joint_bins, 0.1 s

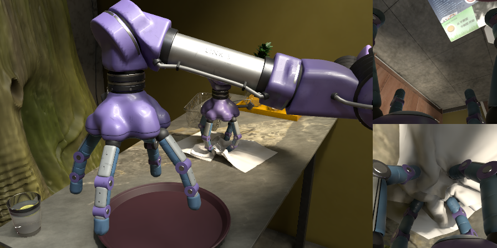R joints 37 23 51 54 -110 -35, 657 -515 19, 0 0 -100, 56 83 0, 72, tips 0 -46 179, 46 0 178, 0 45 179, -46 0 179. L joints 70 -4 35 43 -136 131, 787 245 280, -2 12 -99, -19 -98 -11, 195, tips 0 110 179, 110 0 179, 0 -110 179, -110 0 179. Camera 629 834 660, 10 -92 -39, -99 -11 -1

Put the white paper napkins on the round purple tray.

128 128 128 128 128 128 75 128 129 127 126 128 127 128 126 127 130 128 127 128 128 128 128 128 128 255 128 128 128 128 128 128 128 128 128 128 128 128
